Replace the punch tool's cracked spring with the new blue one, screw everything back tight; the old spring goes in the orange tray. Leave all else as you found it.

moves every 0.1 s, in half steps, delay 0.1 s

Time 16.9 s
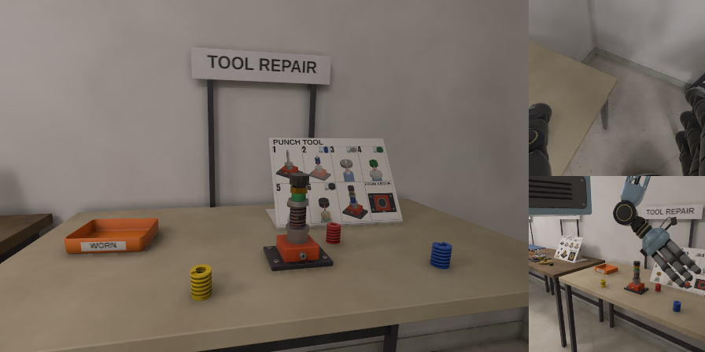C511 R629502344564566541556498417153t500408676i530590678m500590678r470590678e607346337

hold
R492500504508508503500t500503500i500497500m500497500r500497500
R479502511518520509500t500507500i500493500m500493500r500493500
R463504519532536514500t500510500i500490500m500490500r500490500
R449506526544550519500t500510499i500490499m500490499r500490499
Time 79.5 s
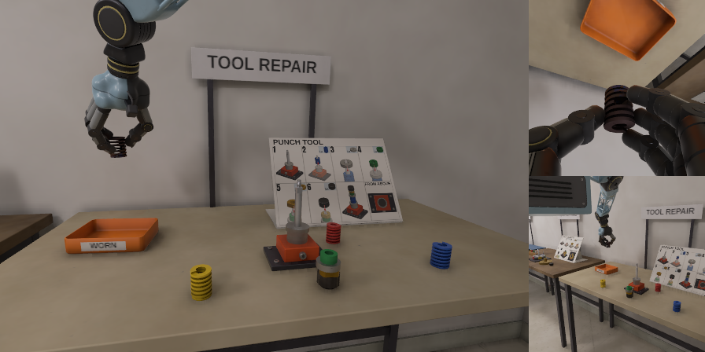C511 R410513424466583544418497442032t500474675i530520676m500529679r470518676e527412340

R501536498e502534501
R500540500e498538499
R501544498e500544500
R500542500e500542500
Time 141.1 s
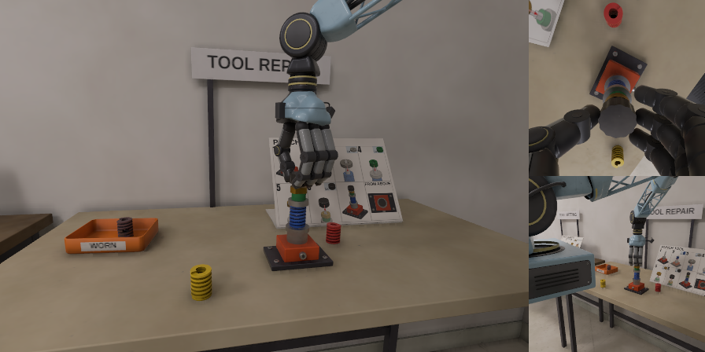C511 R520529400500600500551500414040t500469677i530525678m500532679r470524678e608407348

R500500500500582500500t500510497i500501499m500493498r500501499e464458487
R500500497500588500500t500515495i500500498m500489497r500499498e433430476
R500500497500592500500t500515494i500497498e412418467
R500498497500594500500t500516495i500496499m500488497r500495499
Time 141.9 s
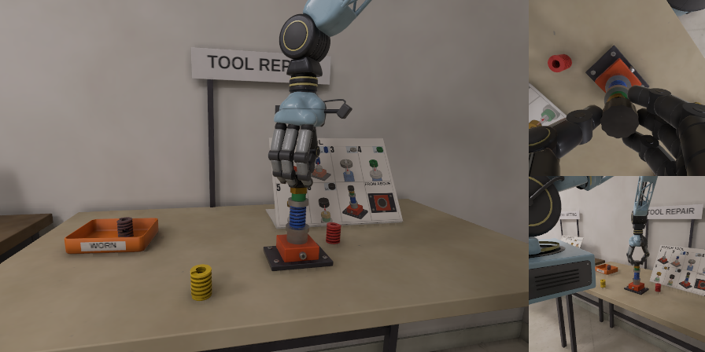C511 R520529400500600500430500429038t500471676i530520676m500533678r470518676e586387339

R495498496500596500500
R495498496500596500500
R494498498500598500500
R494498498500598500500
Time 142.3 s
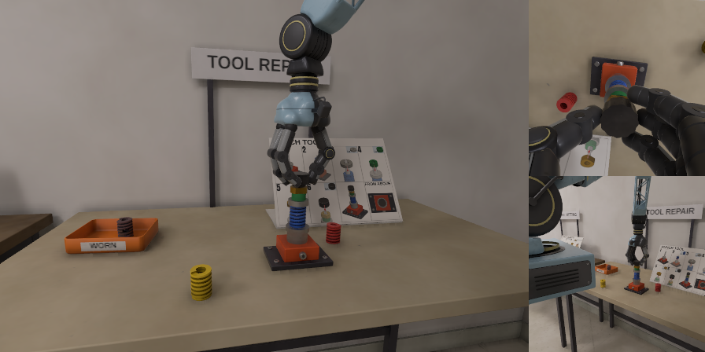C511 R521529400500600500400500494038t500471676i530520676m500533678r470518676e577383336

R493498499500598500500
R493498499500600500500
R494498501500600500500
R494498501500600500500
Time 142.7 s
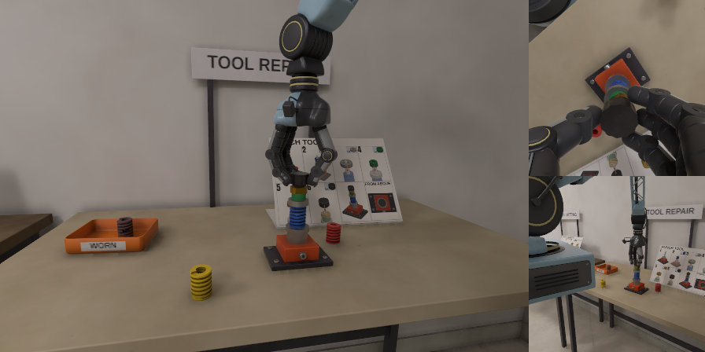C511 R521529400500600500422500563038t500471676i530520676m500532678r470518676e568379332

R493498502500602500500
R493498502501602498500
R495498504501602498500
R495496504500604500500
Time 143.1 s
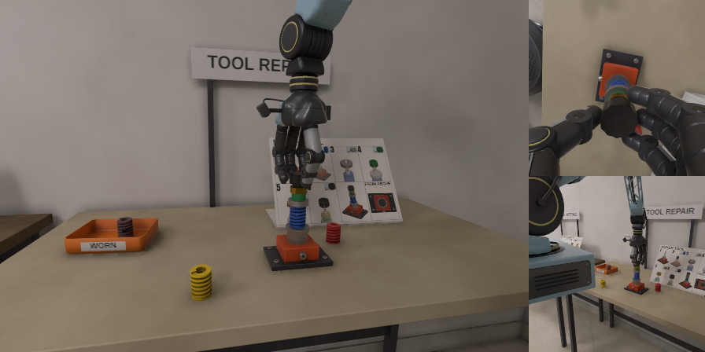C511 R520530400500600500487500599038t500471676i530520676m500532678r470518676e557378327

R496496505500604500500
R496496505501606498500
R498496503501606498500
R499496504502606501500
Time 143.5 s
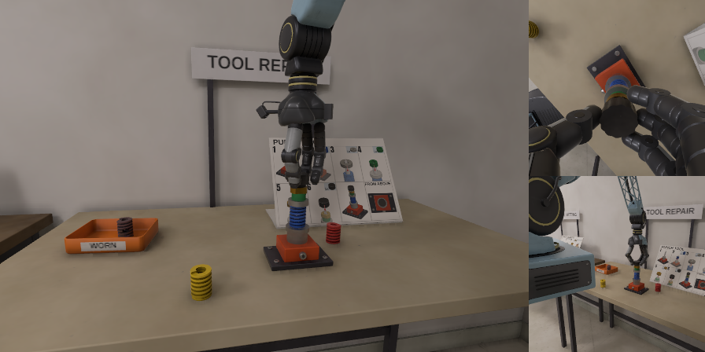C511 R520529400501600499561500579038t500471676i530520676m500532678r470518676e546378323

R499496504502604501500
R502496504500602500500
R502498504500602500500
R502498504501602498500
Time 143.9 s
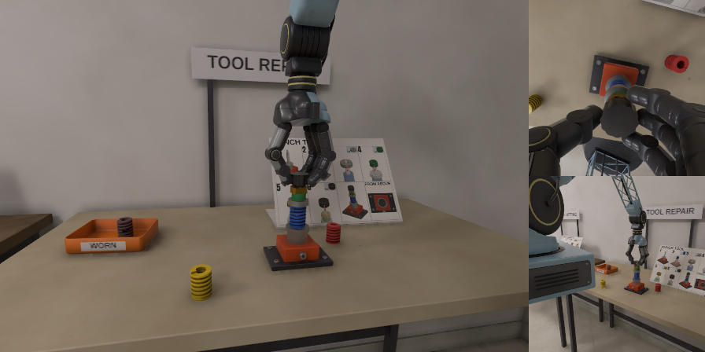C511 R520529400500600500599501514038t500471676i530520676m500533679r470518676e536379319

R503496502501602498500
R504498501500600500500
R506498499500600500500
R504498498500598500500
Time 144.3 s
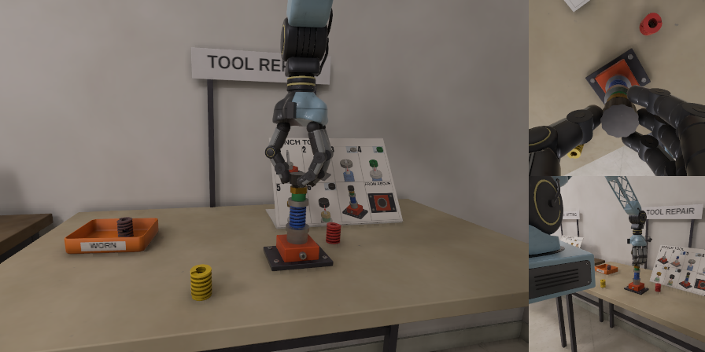C511 R520529400500600500582500442038t500472676i530520676m500533679r470518676e526382314

R504498498500598500500
R502498497500598500500
R502498497498578499500
R502498497498540499500
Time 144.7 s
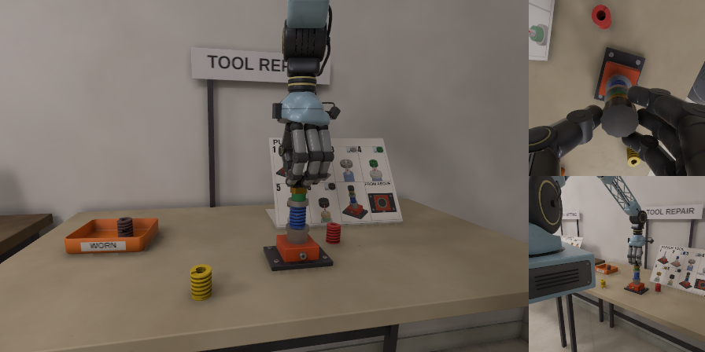C511 R520529400500600500523500403038t500472676i530520676m500533679r470518676e518387311

hold
R501498496500500500500
hold
Rt500507498m500492498
